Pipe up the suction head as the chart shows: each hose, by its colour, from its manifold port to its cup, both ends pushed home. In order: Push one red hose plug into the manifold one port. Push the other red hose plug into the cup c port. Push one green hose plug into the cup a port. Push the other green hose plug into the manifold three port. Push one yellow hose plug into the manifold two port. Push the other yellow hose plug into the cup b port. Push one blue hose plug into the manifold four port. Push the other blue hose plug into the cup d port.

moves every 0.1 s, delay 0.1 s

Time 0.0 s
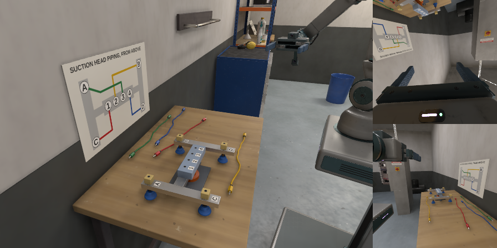C528 R589533474435507425575495434110e662472460

hold
R500502500
R500506500e500506500
R500511500e500513499
R500517500e501518499
R500522500e500520501
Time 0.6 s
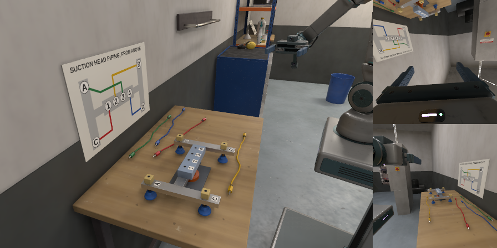C528 R589537474435507424575495435110e662475460

R500526500e498521504
R500524500e499520502
R500521500e500520500
R500520500e500520499
R500520500e500520500
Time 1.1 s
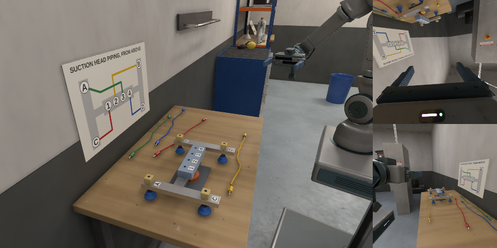C528 R589550474435507425575495434110e661486461

R500519500e500520499
R500520500e500520499
R500520500e500521500
R500521500e500521500
R500520500e501521500
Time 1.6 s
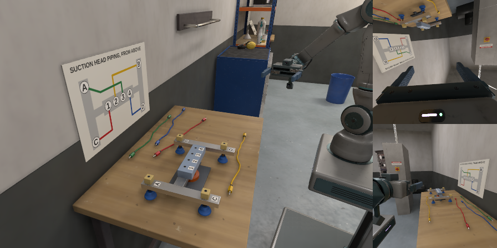C528 R589561474435507424575495434110e661497461

R500520500e501521500
R500520501e500521499
R500521500e500521500
R500520500e500520500
R501520500e500520500
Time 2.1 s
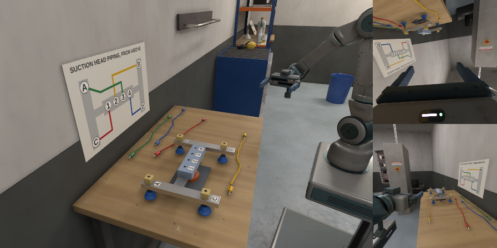C528 R589573474435507425575495434110e661508461

R500517500e501520498
R500512500e502518495
R500506500e501510497
hold
hold
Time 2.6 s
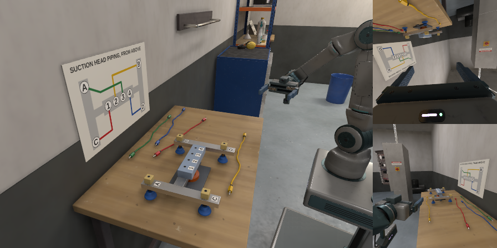C528 R589579474435507424575495434110e662518459

hold
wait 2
B500500505
B500500513
B500500522
R500500499 B500500531
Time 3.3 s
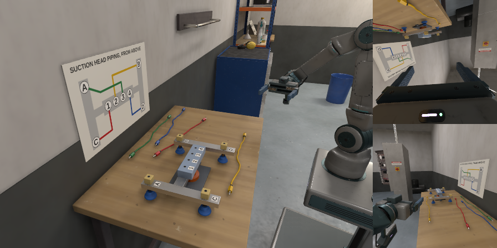C528 R589579473436507424576495436110e661517459

B500500538
B500500546
B500500552
B500500558
R500500499 B500500564
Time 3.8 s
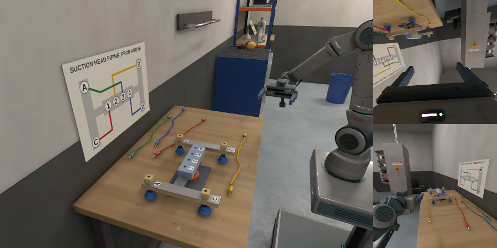C528 R585579458448507415585495448110e658517456

B500500569
B500500574
B500500577
B500500580
B500500582
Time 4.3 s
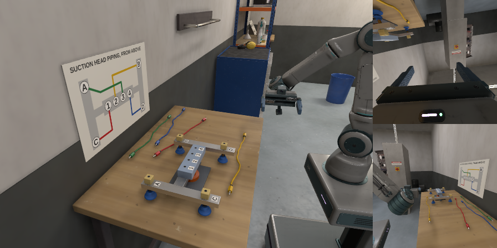C528 R583579432472507404596495472110e655517449

B500500584
B500500584
B500500583
B500500581
B500500578
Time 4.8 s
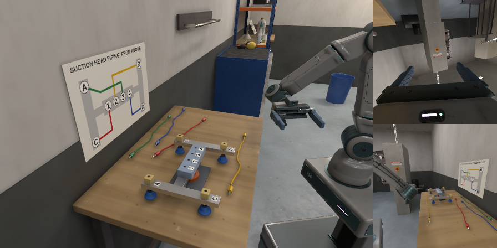C528 R589579402503507400600495503110e653517440

B500500575
B500500571
B500500566
B500500560
B500500553
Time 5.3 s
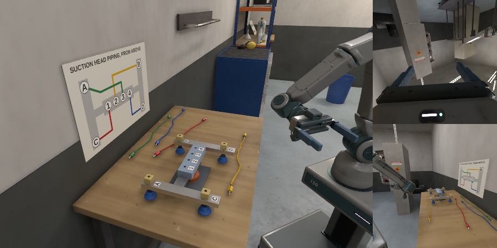C528 R603579378530507405595495530110e653517433

B500500547
B500500539
B500500532
R499500501 B500500523
B500500515
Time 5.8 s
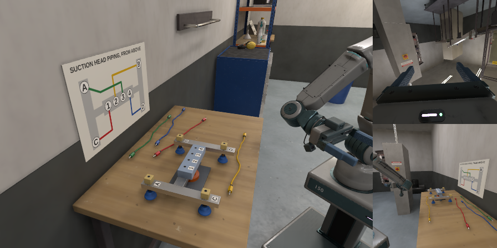C528 R614579366546507411589495545110e654517428

B500500506
B505500501
B515500500
B528500500
B540500500
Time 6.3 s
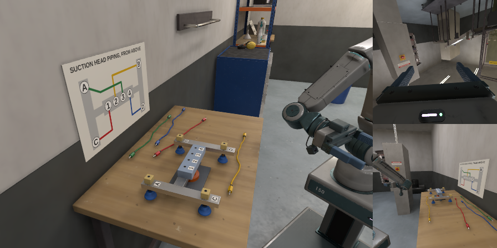C528 R614579363548507413588495548110e652517425

R499501499 B550500500
B557500500
B562500500
B563500501
B562500501
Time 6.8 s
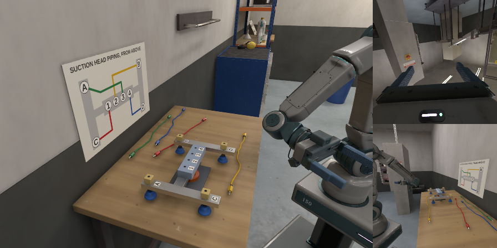C528 R592579346548507413588495548110e630517409

B558500501
B552500501
B543500501
B532500500
B520500500
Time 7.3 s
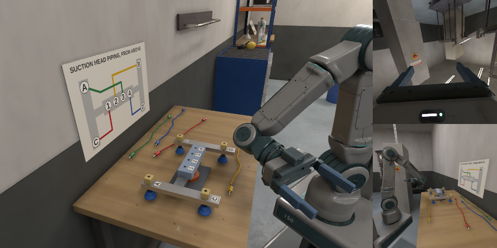C528 R568579328549507413587495548110e606517391

hold
hold
hold
hold
hold
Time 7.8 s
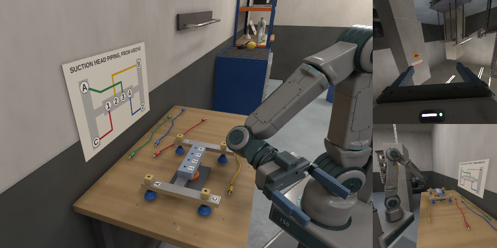C528 R564579325549507413587495548110e603517388

hold
R490506511505506503488
R478511524509512506475
R471514533511515506500
R466516537513515506490
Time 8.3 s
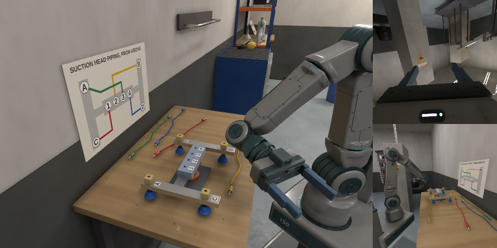C528 R560582330540514410591496540085e605517389

R464515539513514505500
R464513540512513504491
R464512540510512503500
R464510541509511503493
R463508541509509502500
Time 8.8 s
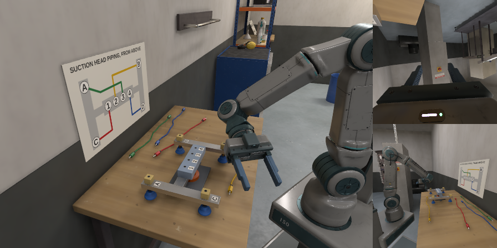C528 R541589352515537408599497515066e605517392

R463507541508508501494
R463505541507508501500
R463503541507508501496
R464502541506507501500
R464501541506506501495
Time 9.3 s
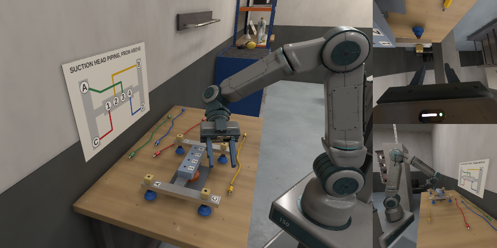C528 R522593375500550414600498499049e594519396

R464501541505505500500
R463501541505505500496
R463503541505505500500
R464504541504505500497
R464507541503505500500
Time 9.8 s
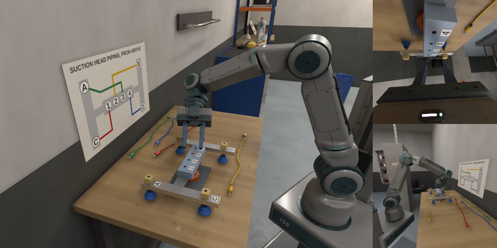C528 R502594398492559420599499489040e578526402

R464509541503505500497
R464511541504504500500
R465514539504503501500
R466520537503504501500
R470524534502504500496
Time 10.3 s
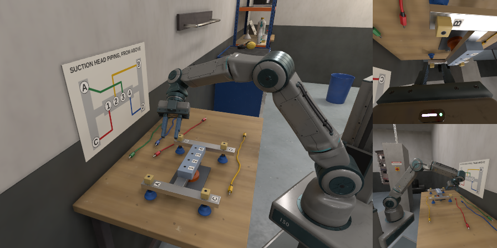C528 R483600421487565425598500482034e560539413

R476528527502503500500
R482531519502502500500
R490528510501502500500
R495523505
R498513502
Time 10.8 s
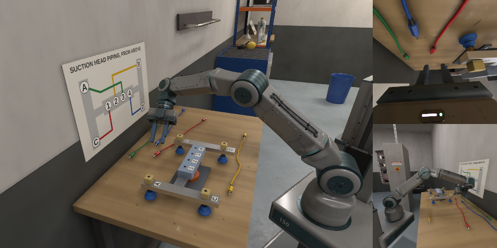C528 R472615434484567428597499478030e549554422

hold
hold
hold
hold
hold
R501505499501500500497
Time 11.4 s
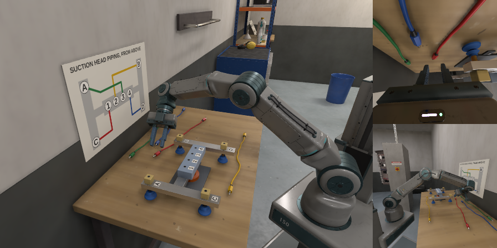C528 R471618434483567428597500477030e548555423

R502511498
R502514498
R502515498500499501500
R501512499
R500508500501500500500
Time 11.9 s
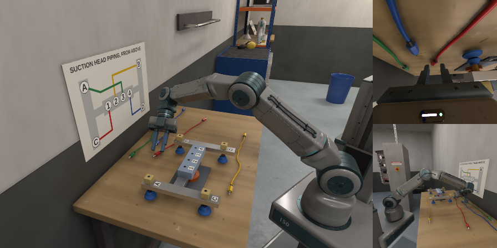C528 R472624434483568428597500478027e547556423

hold
hold
R500500500500500500473
hold
hold
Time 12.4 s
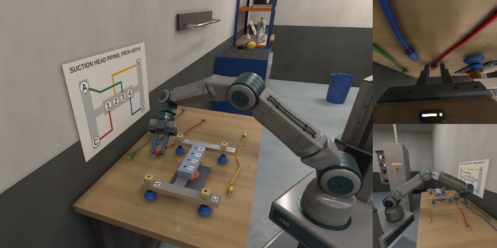C528 R472626434483568429597501478025e547556423

hold
hold
hold
R500486499500500503500
R501472499502499506500
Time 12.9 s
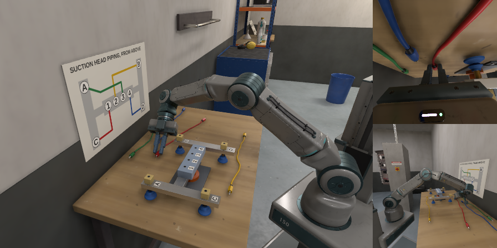C528 R472626434483568429597501478014e547556423

R502463498505497513500
R502462496507495518500
R504463492509495521500
R505467488510495521500
R509479481511495520500
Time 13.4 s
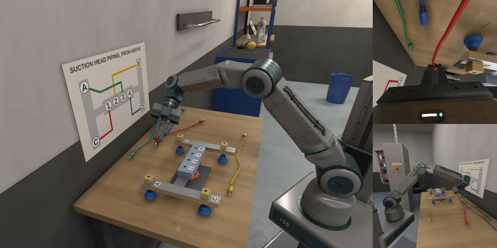C528 R473608432469569434595528485013e558542417

R513491475513495519500
R515495472515495518500
R515495474516495517500
R514494476516495515500
R514492477517495514500
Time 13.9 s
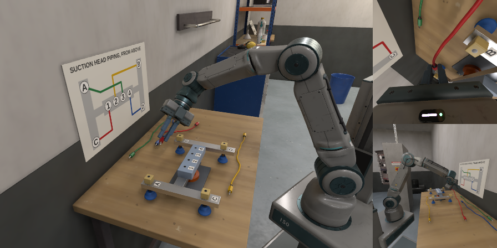C528 R479601419450570448579561505013e578526404

R514491478519494514500
R513491480520494513500
R512492481520495511500
R512492481521495510500
R512492482521494508500
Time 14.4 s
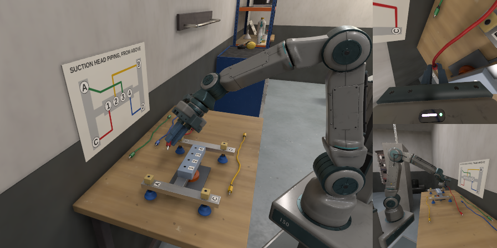C528 R486597407437571468560571537013e598518395

R512493483522494507500
R511494484522495505500
R511494484523495504500
R511495485523494502500
R511496485523494501500
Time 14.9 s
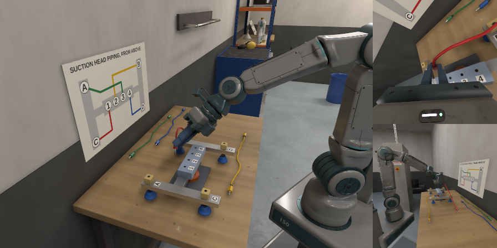C528 R492593398431572491547554570013e614516391

R511497486523494499500
R510499487523494498500
R508504489523494496500
R507508491522495495500
R504512495517496496500
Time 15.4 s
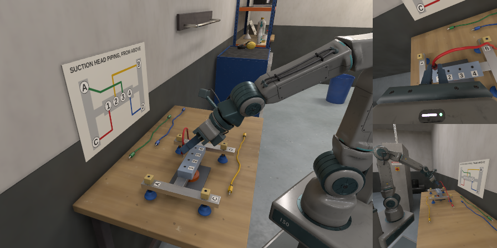C528 R498592390433573513537518591013e620516387

R502514498510497498500
R501510499505498499500
hold
hold
hold
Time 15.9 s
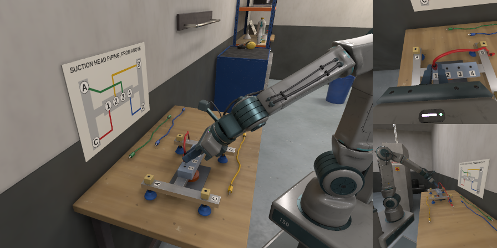C528 R499597388435573522532500595013e617516386

hold
hold
hold
hold
hold
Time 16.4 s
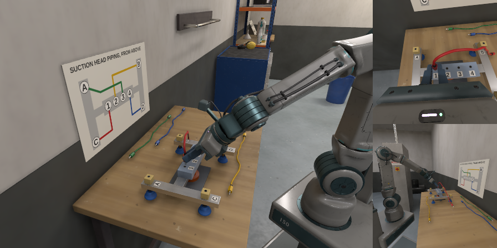C528 R499597388435573522533500595013e617516386

R500501501
R499502501
R498503501
R498503500
R499504500
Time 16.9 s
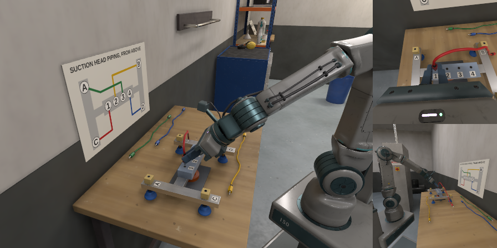C528 R498598389435573522532500595013e616516386

R500506500
R500508500
R500510500
R500513500
R500515500
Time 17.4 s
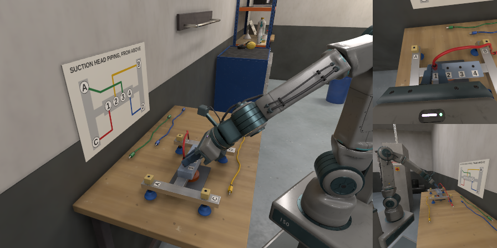C528 R498601388435572522532500595013e614516387

R500514500
R500514500
hold
hold
R500504501499501497500
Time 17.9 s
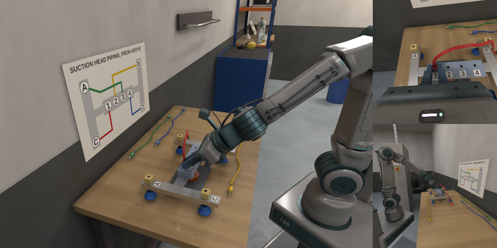C528 R498603388433571523532500595013e613516387

R500500501
R500499501
R500499500500500499500
R500500500
R500501500
